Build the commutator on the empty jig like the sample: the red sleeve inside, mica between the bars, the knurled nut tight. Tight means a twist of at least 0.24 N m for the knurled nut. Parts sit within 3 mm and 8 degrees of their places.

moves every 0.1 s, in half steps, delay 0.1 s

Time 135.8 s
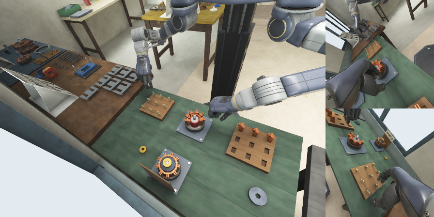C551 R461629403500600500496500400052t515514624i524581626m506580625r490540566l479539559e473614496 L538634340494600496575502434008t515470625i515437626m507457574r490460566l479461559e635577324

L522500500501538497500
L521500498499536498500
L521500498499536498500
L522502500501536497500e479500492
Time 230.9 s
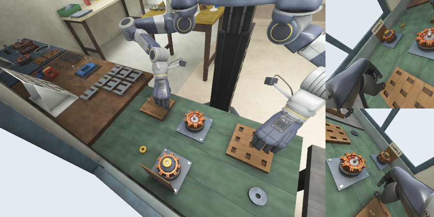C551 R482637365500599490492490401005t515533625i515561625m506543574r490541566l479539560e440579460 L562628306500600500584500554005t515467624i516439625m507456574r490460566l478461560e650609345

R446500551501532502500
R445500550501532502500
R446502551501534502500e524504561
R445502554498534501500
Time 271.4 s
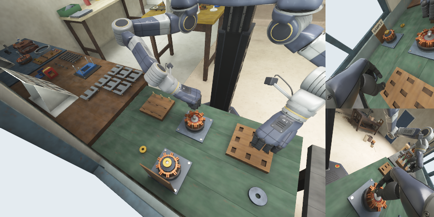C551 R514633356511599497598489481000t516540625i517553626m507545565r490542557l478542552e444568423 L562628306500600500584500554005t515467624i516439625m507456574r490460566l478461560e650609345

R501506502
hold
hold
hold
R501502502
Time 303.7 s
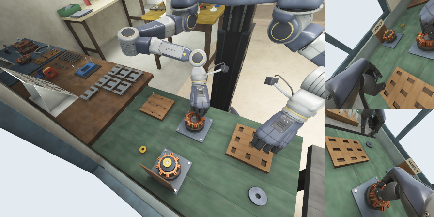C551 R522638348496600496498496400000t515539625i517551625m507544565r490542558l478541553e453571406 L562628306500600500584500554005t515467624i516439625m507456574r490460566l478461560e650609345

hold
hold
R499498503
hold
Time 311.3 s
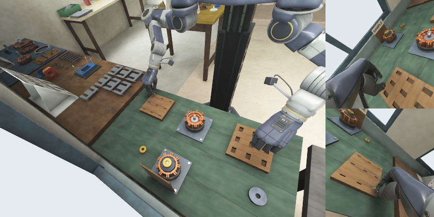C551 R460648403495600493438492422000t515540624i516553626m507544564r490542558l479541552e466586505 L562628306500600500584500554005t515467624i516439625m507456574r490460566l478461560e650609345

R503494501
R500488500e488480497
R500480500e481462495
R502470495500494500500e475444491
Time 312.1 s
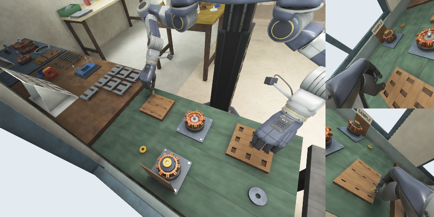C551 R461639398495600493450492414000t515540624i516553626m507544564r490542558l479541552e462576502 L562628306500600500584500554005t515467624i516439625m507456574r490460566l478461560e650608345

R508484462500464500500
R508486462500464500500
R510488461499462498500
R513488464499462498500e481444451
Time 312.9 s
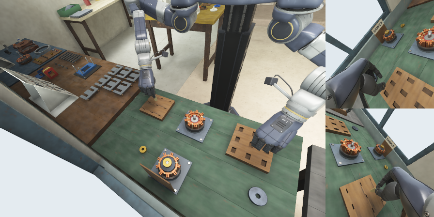C551 R466634381501600491504491400000t515540624i516553626m507544564r490542558l479541552e451557484 L562628306500600500584500554005t515467624i516439625m507456574r490460566l478461560e650609345

R525492467499462498500
R526494469499462498500
R526494469500462500500
R526494469500464500500
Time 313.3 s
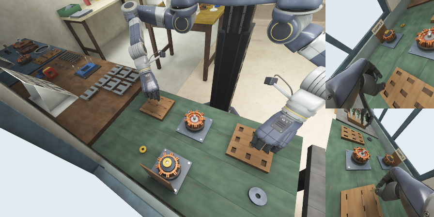C551 R472632373504600492532491406000t515540624i516553626m507544564r490542558l479541552e446567477 L562628306500600500584500554005t515467624i516439625m507456574r490460566l478461560e650609345

R526494469502464499500e480526443
R526494469502462499500
R526496469500462500500
R526496469499464498500
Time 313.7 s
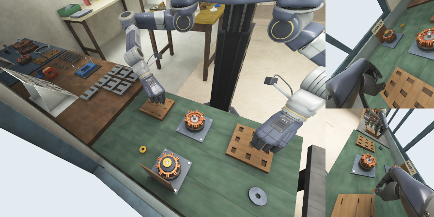C551 R478631366507600495557492419000t515540624i516553626m507544564r490542558l479541552e441573465 L562628306500600500584500554005t515467624i516439625m507456574r490460566l478461560e650608345

R526494469499464498500e491514434
R526494469500464500500
R526494469503464501500
R526494469502464499500
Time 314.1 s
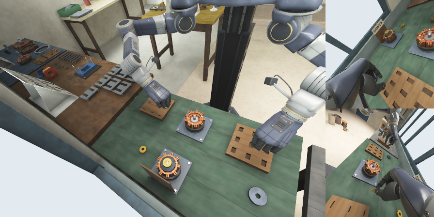C551 R483630359508600497578492438000t515540624i516553626m507544564r490542558l479541552e439578451 L562628306500600500584500554005t515467624i516439625m507456574r490460566l478461560e650609345

R529494470500464500500
R529494470500464500500
R529496472500464500500e514500426
R530496474500464500500
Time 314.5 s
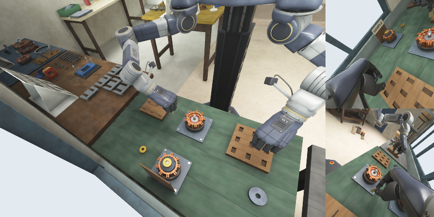C551 R490629352509600500592492462000t515540624i516553626m507544564r490542558l479541552e441580435 L562628306500600500584500554005t515467624i516439625m507456574r490460566l478461560e650609345

R533496475500464500500
R534498477500462500500
R533498480500462500500
R533500481500464500500e532494432
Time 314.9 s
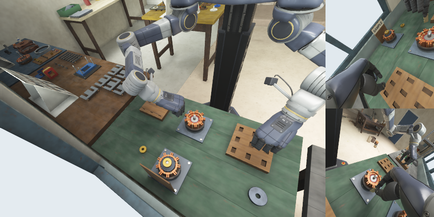C551 R497629347509600503599491490000t515540624i516553626m507544564r490542558l479541552e445581419 L562628306500600500584500554005t515467624i516439625m507456574r490460566l478461560e650609345

R533500481501464502500
R532498482501464502500
R533498481500464500500
R533498481500464500500
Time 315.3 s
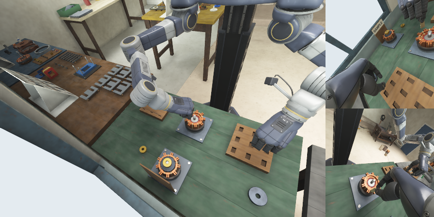C551 R504629342507600506598492518000t515540624i516553626m507544564r490542558l479541552e453580405 L562628306500600500584500554005t515467624i516439625m507456574r490460566l478461560e650609345

R532500484500464500500e551484441
R531500487498464501500
R531498491498464501500
R532498499500462500500
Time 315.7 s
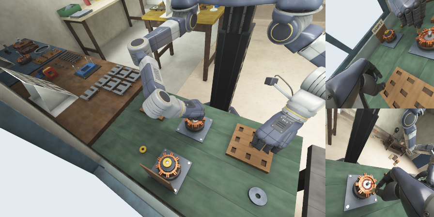C551 R511629338505600507589492545000t515540624i516553626m507544564r490542558l479541552e464578393 L562628306500600500584500554005t515467624i516439625m507456574r490460566l478461560e650609345

R532498508500462500500e546494465
R529498518500464500500
R526500526500464500500
R522504526500468500500
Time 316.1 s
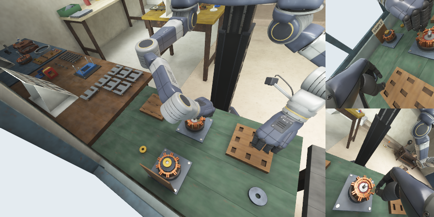C551 R518629340503600509573492568000t515540624i516553626m507544564r490542558l479541552e473577386 L562628306500600500584500554005t515467624i516439625m507456574r490460566l478461560e650609345

R516506517500478500500
R509506511500488500500
hold
R500500504
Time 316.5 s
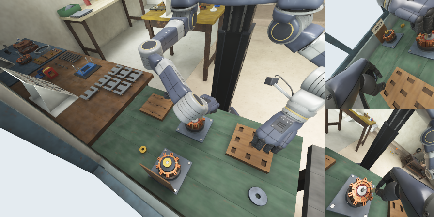C551 R521630343502600509562492578000t515540624i516553626m507544564r490542558l479541552e476577384 L562628306500600500584500554005t515467624i516439625m507456574r490460566l478461560e650609345

hold
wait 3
R500502500
R500506500502500499500
R498510501
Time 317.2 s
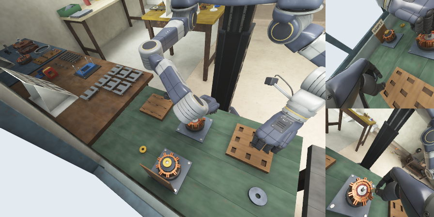C551 R521630343502600510562491578000t515540624i516553626m507544564r490542558l479541552e476578383 L562628306500600500584500554005t515467624i516439625m507456574r490460566l478461560e650609345

R499510503e504500498
R499510503
R499510503
R499510503
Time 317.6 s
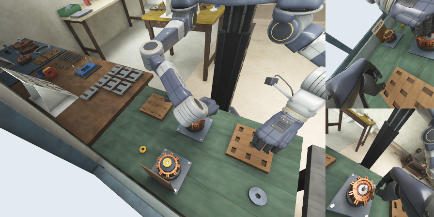C551 R521633343502599510562490578000t515540624i516553626m507544564r490542558l479541552e477578383 L562628306500600500584500554005t515467624i516439625m507456574r490460566l478461560e650609345

hold
R501500502
hold
hold
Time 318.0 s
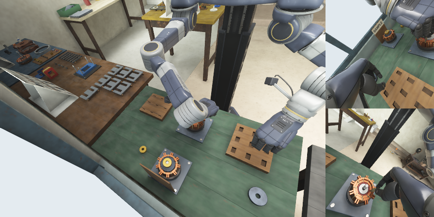C551 R521634342502599510562491578000t515540624i516553626m507544564r490542558l479541552e477579383 L562628306500600500584500554005t515467624i516439625m507456574r490460566l478461560e650609345

hold
hold
Rt502507498i501492497
R498498505
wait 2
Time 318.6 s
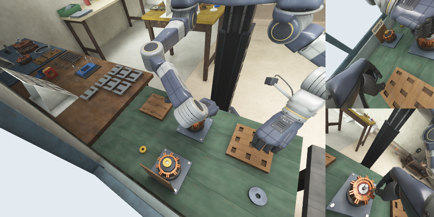C551 R521634343502599510562490578000t516540624i516552625m507544564r490542558l479541552e477579383 L562628306500600500584500554005t515467624i516439625m507456574r490460566l478461560e650609345

hold
hold
R502500504498498501500
R502504504
R500508504
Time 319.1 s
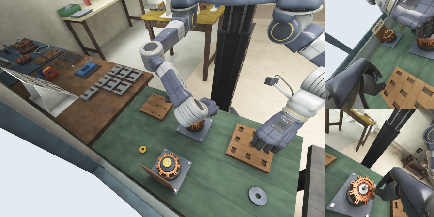C551 R521634343502600510561491579000t516540624i516552625m507544564r490542558l479541552e477579383 L562628306500600500584500554005t515467624i516439625m507456574r490460566l478461560e650609345

R500510504
R499510503
R499510503
R499510503
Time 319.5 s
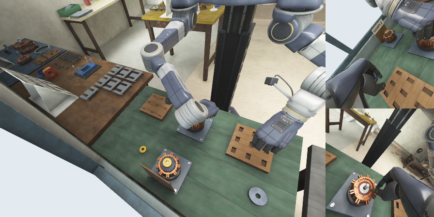C551 R521637343502600510561491578000t516540624i516552625m507544564r490542558l479541552e477580383 L562628306500600500584500554005t515467624i516439625m507456574r490460566l478461560e650609345

R499510503
R501510502
R501506502
R500502504
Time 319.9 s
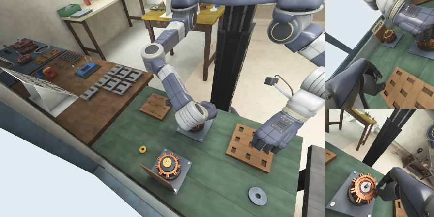C551 R521639343502600510561491579000t516540624i516552625m507544564r490542558l479541552e478582383 L562628306500600500584500554005t515467624i516439625m507456574r490460566l478461560e650609345

hold
hold
hold
Rt501504499i501497499
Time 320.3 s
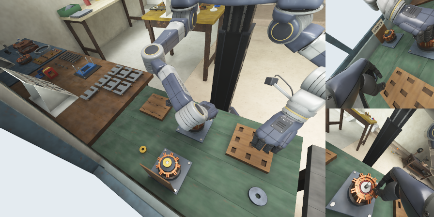C551 R521639343502600510561491579000t516540624i516552625m507544564r490542558l479541552e478582383 L562628306500600500584500554005t515467624i516439625m507456574r490460566l478461560e650609345

Rt500501500i500499500
Rt500498500i500501500
Rt500497500i499502500
Rt500496500i499504500
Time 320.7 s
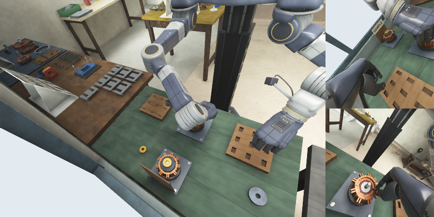C551 R521639343502600510561491579000t515538625i516554626m507544564r490542558l479541552e477582383 L562628306500600500584500554005t515467624i516439625m507456574r490460566l478461560e650609345

Rt500494500i499507500m500500502r500500502l500500502
Rt500496500m500498504r500500503
Rm500498505r500500504l500498505
Ri500502500m500498504r500500503
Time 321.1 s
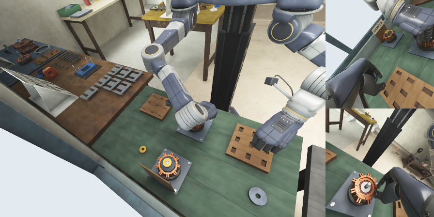C551 R521639343502600510561491579004t515533625i516560626m507543567r490542560l478541554e477582383 L562628306500600500584500554005t515467624i516439625m507456574r490460566l478461560e650609345

Rm500499503l500500503
Rm500500502r500500502l501500502
Rm500500502r500500502
hold
Rm500501502r500499501l500500501
Rr500499501
Lt500502501i500498501m499500501
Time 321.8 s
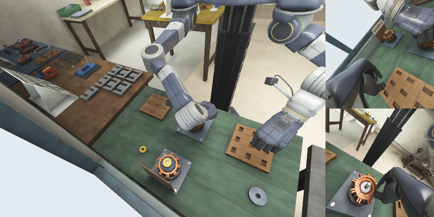C551 R521639343502600510561491579004t515533625i516561626m507543573r490541565l479539559e477582383 L562628306500600500584500554005t515467624i516439625m507456574r490460566l478461560e650609345

Rm499501501r500499501 Lt499511502i500487502m499499510
Lt499526502i501473502m498487533
Lt500537499i504467500m498457547
Lt501533497i506470497m499443537
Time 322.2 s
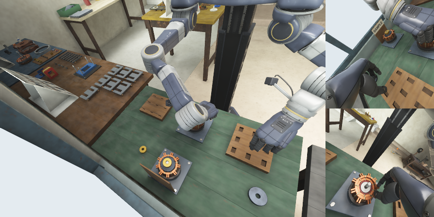C551 R521639343502600510561491579005t515533625i516561626m506544574r490540566l479539559e477582383 L562628306500600500584500554036t514485627i516418628m505451599r490460566l478461560e650609345

Li506482496m502457515
Li505492498m502476501
Lt500503499
Li501497499
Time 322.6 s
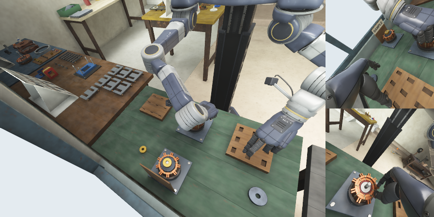C551 R521639343502600510561491579005t515533625i516561626m506544574r490540566l479539559e477582383 L562628306500600500584500554096t516511623i523397625m506397625r490460566l478461560e650609345

R499488503t499492500i499508500 L500500500t500493501i500508500m500511500
R497472503t499484500i499516500e499482498 L499502494t500491501i500512500m500513500
R487464501498508501500t500483500i500517500 L496506484t500492501i500507500m500505500
R473466498496522502500i500511500 L492508477t499494500i500504500m500503500
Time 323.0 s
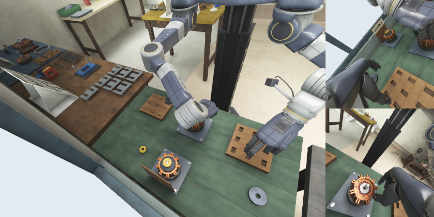C551 R520635343502600509562492578021t515522625i515572626m506544574r490540566l479539559e477580383 L562629304500600500584500554084t516504624i524406625m506406625r490460566l478461560e650609345

R462476497496530502500 L493510475t499497500
R455488495494534502500 L495510474t500493501i500505500m500506500r500500499l500500499
R452496494494534501500e456492534 L495510474t500496500i500502500m500501500r499500500l501500500
R452498494494534502500 L497508473t500499500i500499500r500500501
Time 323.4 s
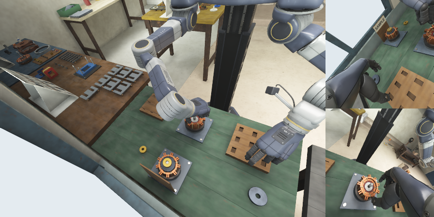C551 R512631341502600505578495562032t515514625i515579626m506544574r490540566l479539559e469578389 L561631298500600500584500554074t515498625i524409625m506409625r490460566l478461559e648609343

R452498494494536502500 L497508473r500500501
R450498495494536502500 L497508473e492492491
R450500495496536502500 L497510473
R451504493496536502500 L495510474
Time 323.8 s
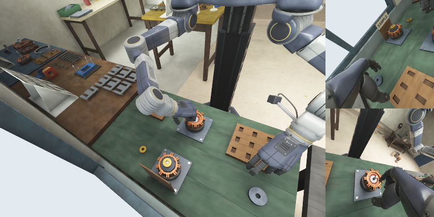C551 R501631339501600501592499538032t515514625i515579626m506544574r490540566l479539559e460577397 L560634291500600500584500554076t515498625i524408625m506407625r490460566l479461559e646609341

R453508487499534503500 L495510474
R455508487498534501500 L496508471
R455508487498536501500 L496510471
R454508485500536500500e487500521 L497510473
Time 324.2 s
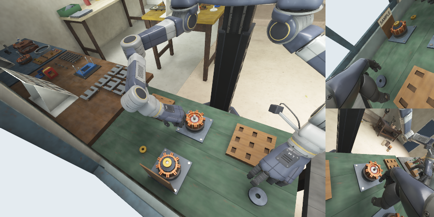C551 R490633336500600500599500512032t515514625i515579626m506544574r490540566l479539559e454578403 L559636284500600501584500554076t515498625i524408625m506407625r490460566l479461560e644609339

R454508485500536500500 L499510472
R454508485498536501500 L497510473
R454510485498534501500 L498510475
R454510485500534500500 L498510475
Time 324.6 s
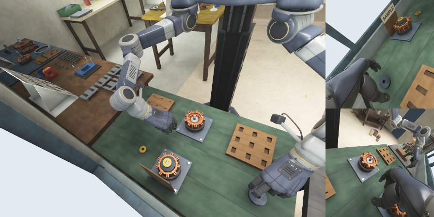C551 R480635332500600500599500484032t515514625i515579626m506544574r490540566l479539559e451579408 L559639278500600500584500554076t515498625i524408625m506407625r490460566l479461560e641608337

R457512486500536500500 L496512476
R457512486500536500500e493502514 L497516477
R457510486498536501500 L497520482
R457508486498536501500 L499526487
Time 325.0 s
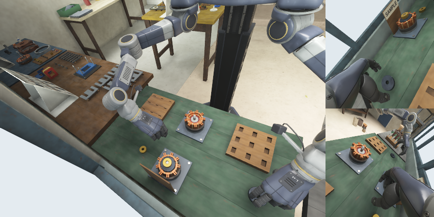C551 R470638328500600500591500458032t515514625i515579626m506544574r490540566l479539559e449580411 L558642272500600500584500554076t515498625i524408625m506407625r490460566l479461560e638608335

R457510486500534500500 L499528494e494506501
R454510485500534500500 L500530500
R454510485498536501500 L501528502
R457508486498536501500e496498506 L501520502
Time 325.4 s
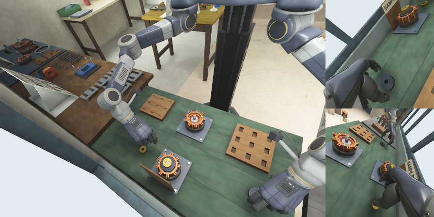C551 R460640324500600500576500435032t515514625i515579626m506544574r490540566l479539559e448581414 L558649271500600500584500554076t515498625i524408625m506407625r490460566l479461560e636610335

R458516488500534500500 L500510504
R458528488500534500500 L500504504
R469538489499526503500
R487542495
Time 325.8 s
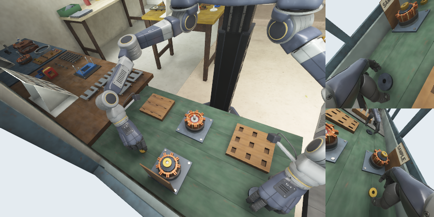C551 R451645321501600500556500417032t515514625i515579626m506544574r490540566l479539559e447582415 L558652271500600500584500554076t515498625i524408625m506407625r490460566l479461560e636612336

R500532500
R503512501500500500500
hold
R502498504
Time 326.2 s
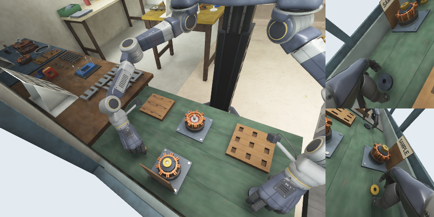C551 R450651320500600500554500416032t515514625i515579626m506544574r490540566l479539559e448586414 L558652271500600500584500554076t515498625i524408625m506407625r490460566l479461560e636612336

hold
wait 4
R503498501
hold
hold
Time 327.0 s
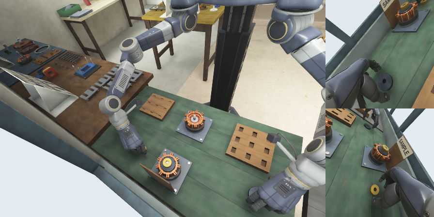C551 R450651320500600500554500416032t515514625i515579626m506544574r490540566l479539559e448586414 L558652271500600500584500554076t515498625i524408625m506407625r490460566l479461560e636612336

hold
R501500502 L501500502
R501506502 L500504500
R503510501 L500508500
R503510501 L500510500
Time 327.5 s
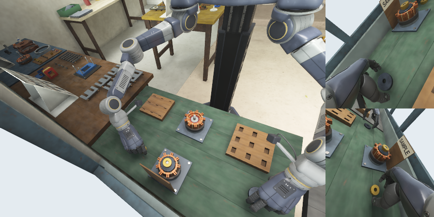C551 R450652320500600500554500416032t515514625i515579626m506544574r490540566l479539559e448586414 L558652270500600500584500554076t515498625i524408625m506407625r490460566l479461560e636612336

R501508502 L500510500
R499508503 L500508500
R501510502 L501508502
R501510502 L501508502
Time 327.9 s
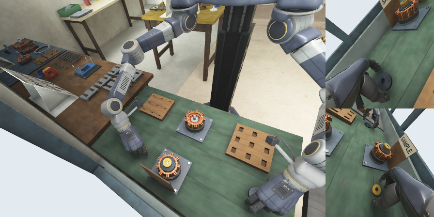C551 R450654320500600500554500416032t515514625i515579626m506544574r490540566l479539559e449588414 L558655270500600500584500554076t515498625i524408625m506407625r490460566l479461560e635613336

R501508502e505500491 L501508502
R501508502 L499508503
R501506502 L499508503
R501504502
